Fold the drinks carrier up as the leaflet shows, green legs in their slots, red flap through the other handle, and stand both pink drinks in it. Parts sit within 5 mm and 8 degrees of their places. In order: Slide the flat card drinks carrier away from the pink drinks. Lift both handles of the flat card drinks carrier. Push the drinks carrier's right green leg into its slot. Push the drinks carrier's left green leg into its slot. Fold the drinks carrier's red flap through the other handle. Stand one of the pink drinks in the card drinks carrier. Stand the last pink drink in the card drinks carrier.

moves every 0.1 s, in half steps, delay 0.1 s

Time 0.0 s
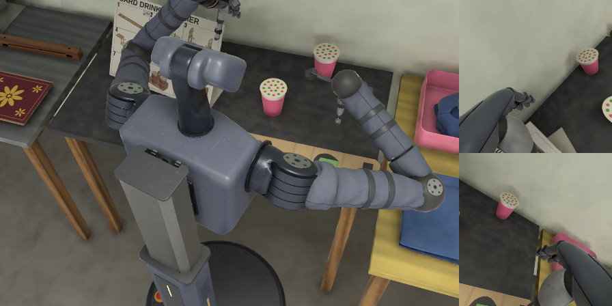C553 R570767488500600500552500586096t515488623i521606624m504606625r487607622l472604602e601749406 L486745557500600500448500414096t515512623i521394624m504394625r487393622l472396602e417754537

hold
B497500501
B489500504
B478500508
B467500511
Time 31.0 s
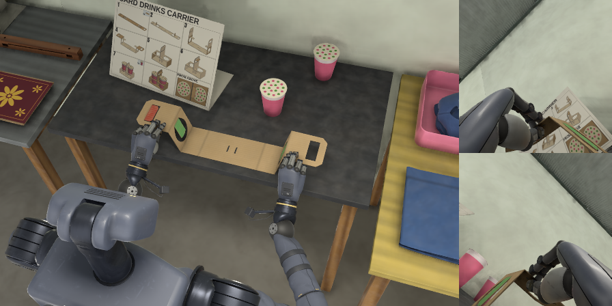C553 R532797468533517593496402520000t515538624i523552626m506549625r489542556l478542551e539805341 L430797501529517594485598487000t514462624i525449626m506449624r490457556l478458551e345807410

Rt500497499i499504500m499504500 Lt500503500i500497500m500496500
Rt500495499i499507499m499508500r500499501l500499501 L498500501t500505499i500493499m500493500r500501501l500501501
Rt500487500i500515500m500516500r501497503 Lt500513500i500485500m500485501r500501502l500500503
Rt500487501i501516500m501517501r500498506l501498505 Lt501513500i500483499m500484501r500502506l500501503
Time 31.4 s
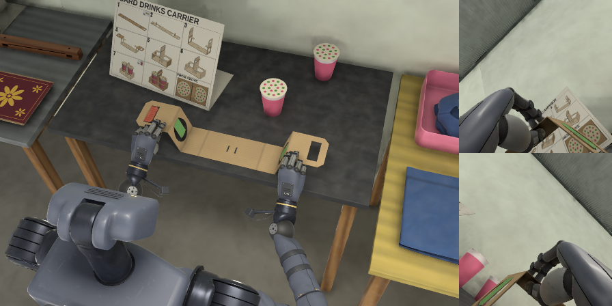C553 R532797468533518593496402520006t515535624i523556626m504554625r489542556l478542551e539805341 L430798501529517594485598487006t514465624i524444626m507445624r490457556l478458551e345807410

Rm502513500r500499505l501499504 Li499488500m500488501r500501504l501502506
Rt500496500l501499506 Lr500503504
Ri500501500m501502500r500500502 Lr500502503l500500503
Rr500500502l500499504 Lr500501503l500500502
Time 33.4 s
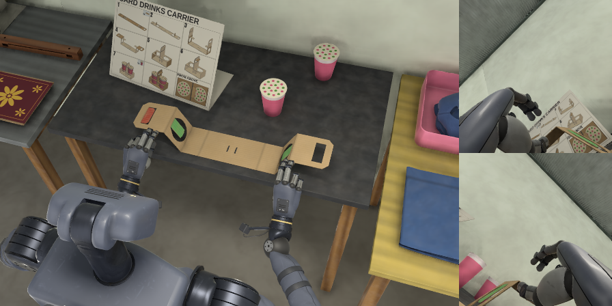C553 R528797455533517593496402520039t539533623i525590626m506584628r490538573l479539562e540804330 L426797489529517594485598487035t515478624i523428626m507429625r490460566l479461560e337806402

Rt495555459i500526482m498546476r494598503l480578518
Rt485534473i500511490m499523482r497561483l483565491
Rt493512489i500502498m500506493r500520486l495531483
Rt500497503i501495505m500485511r500497502l500509492
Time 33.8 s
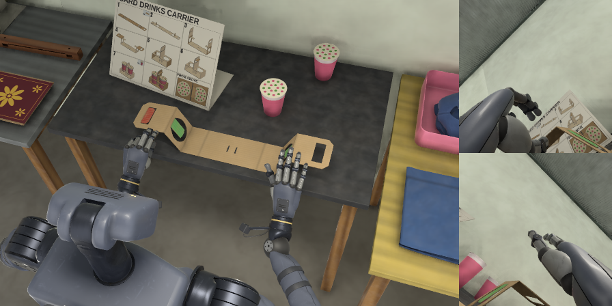C553 R528797455533517593496402520029t561600576i527639601m504649606r483637606l459611596e540804330 L426797489529517594485598487035t515478624i523428626m507429625r490460566l479461560e337806402

Rt497489513i502484514m500435522r502457518l503488508
Rt486483518i502478516m501397491r506410498l511443513
Rt476482515i501477514m501411449r507409459l518419483
Rt479488508i500485508m501454443r504444441l515437457
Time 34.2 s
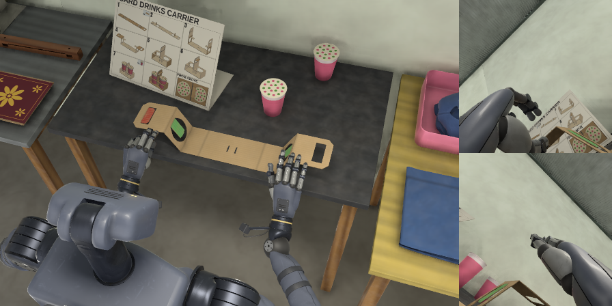C553 R528797455533517593496402520009t557595583i528630610m504609626r484613618l460611595e540804330 L426797489529517594485598487035t515478624i523428626m507429625r490460566l479461560e337806402

Rt486494502i500492504r502486459
Rt496497500l503499478
Rt499497500m500501494r500501494l501501493
Rr500501496l500501496 Lt502499500i501498500m500499500
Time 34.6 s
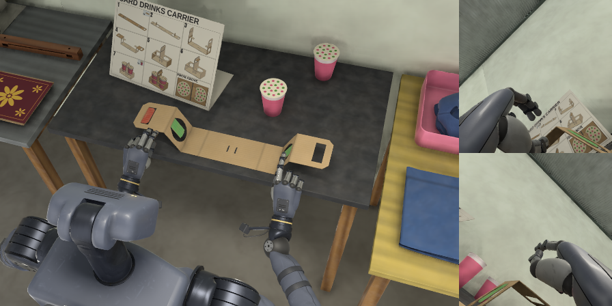C553 R528797455533517593496402520000t533581594i529611621m505539569r490536564l478536560e540804330 L426797489529517594485598487035t515478624i523428626m507429625r490460566l479461560e337806402

Lt523488499i501485500m500490502r500501503
Rl500500499 Lt545468489i502462495m500467503r499496527l500501510
Rr500500499 Lt549449472i502443481m499437490r495460553l494486536
Lt527439458i502448474m498438481r492407536l484446541
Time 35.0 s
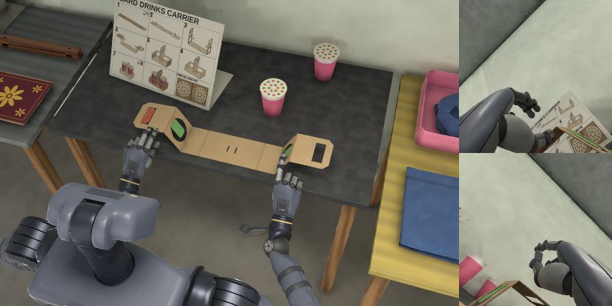C553 R528797455533517593496402520000t533578594i529610621m505540564r490537559l478538554e540804330 L426797489529517594485598487037t529473625i524419626m507423627r490461568l479461560e337806402

Lt497446459i501471481m498454475r491401503l481423518
Lt487467474i500490492r497434479l485433491
Lt494488489i500497498m499493493r500477483l495467484
Lt495500503i501504504m499515512r502500500l499490492
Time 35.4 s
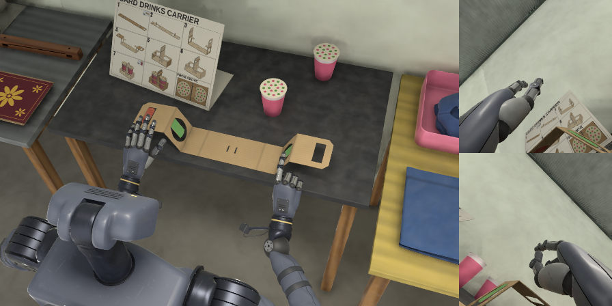C553 R528797455533517593496402520000t533578594i529610621m505540564r490537559l478537554e540804330 L426797489529517594485598487030t562401577i527362602m505350606r481361604l461390596e337806402

Lt494509512i502515512m500565522r503543521l502512508
Lt486516517i502521515m501603491r506592506l510557513
Lt478519514i501522514m501589447r507597460l517581484
Lt481513507m501546443r505560441l515563458
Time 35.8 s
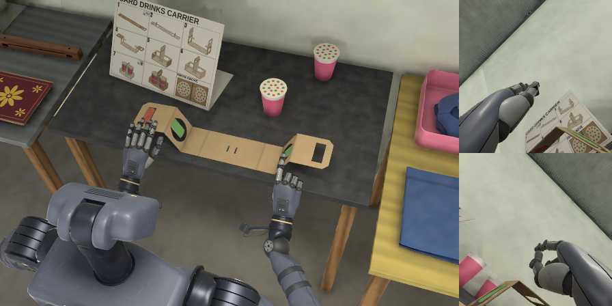C553 R528797455533517593496402520000t533578594i529610621m505540564r490537559l478537554e540804330 L426797489529517594485598487000t552407587i528374613m504415625r485403621l463400601e337806402

Lt487506502i500508504l510525456
Lt496502500i500504502l504503480
Lt499503501m500499495r500499494l501500494
R499502498497498505500 L507502494494498502500r500500498
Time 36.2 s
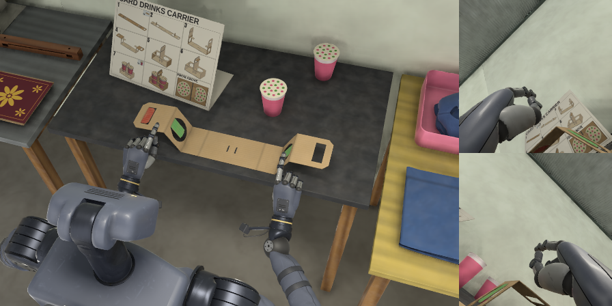C553 R528797455533517593496402520000t533578594i529610621m505540564r490537559l478537554e540804330 L426797489529517594485598487000t533419594i528389621m505461568r490463562l478463558e337806402

R498504492490494517500 L524510479480496503500r500500498e515516486
R495506489484490527500 L537516468468494504500t500501500r500499499l500500498e527526478
R495508487481488530500 L542518464464494505500r500499499e538530478
R495512487479488530500 L542518464464494505500e541528483
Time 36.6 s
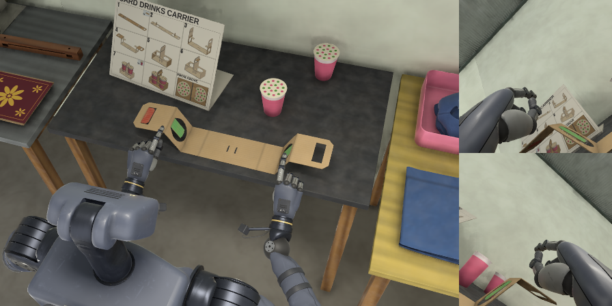C553 R527799454526527593506404526000t533578594i529610621m505540564r490537559l478537554e541803327 L430800485526530592483595473000t533422595i528390622m505460564r490463559l478463556e340809399

R495512489481488530500 L541518467464494505500l500499499e546524492
R495514489481486530500 L543518468465494507500e549522500
R495512489481488530500 L543518466463494508500e557522504
R495510489481488530500 L543518468462494506500e563520504
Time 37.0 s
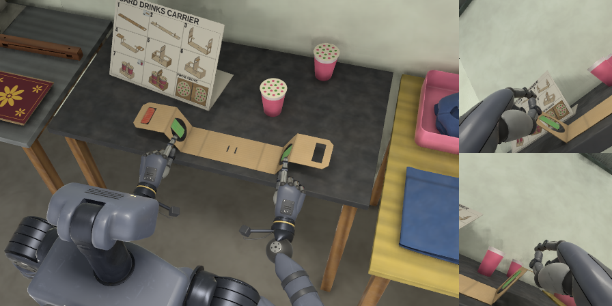C553 R525802451509545589524412542000t533578594i529610621m505540564r490537559l478537554e545799323 L439805477520555581481584448000t533422594i528390622m505460564r490462559l478462555e350815397

R495512489481488530500 L545516474464494505500e570518509
R496512491481488530500 L547514482464494505500e580516512
R497512490481488530500 L548514485462494506500e585512515
R500512492481488530500 L546514488462494506500e583502526
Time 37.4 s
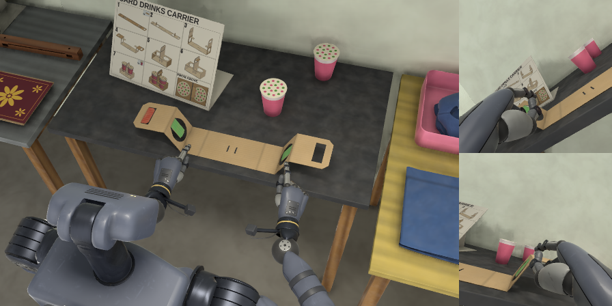C553 R523805448489557582538427556000t533578594i529610621m505540564r490537559l478537554e551791322 L449809470514576564481565427000t533422594i528390622m505460564r490462559l478462555e366819398

R501510496481486530500 L547512490465494507500e574490545
R502508499481486530500 L549512491465494507500e565478560
R504508501479488530500 L548510494464492505500e569476550
R504510501479488530500 L547510496464492505500e576480530
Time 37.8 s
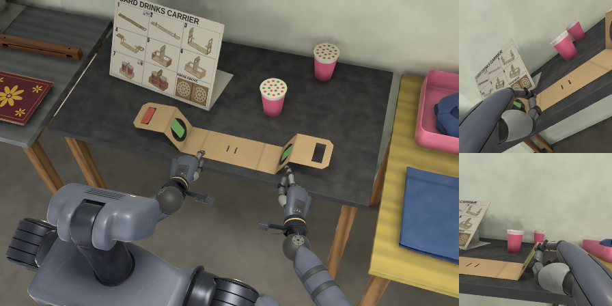C553 R523808447468563571547445570000t533578594i529610621m505540564r490537559l478537554e557782323 L459813467507591541482542411000t533422594i528390622m505460564r490462559l478462555e382817407

R504510501481488530500 L548512502468494504500
R502510501481488530500 L546516517474496505500
R503510503480488528500 L543522538484498502500
R505510503480488528500 L535520547e523476531
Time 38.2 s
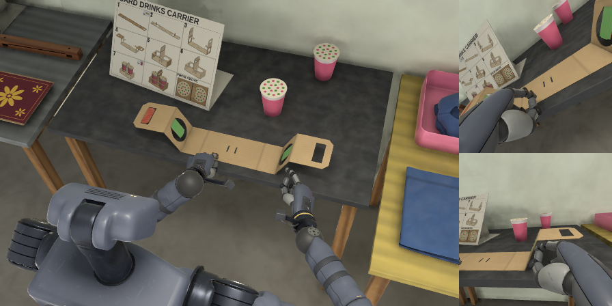C553 R522810447447563558550468581000t533578594i529610621m505540564r490537559l478537554e563773326 L469816467502598519486519403000t533422594i528390622m505460564r490462559l478462555e398813412

R502510501482488527500 L516510529
R502508501484488525500
R502508499485490522500
R502508501487492522500 L500500500500500500500
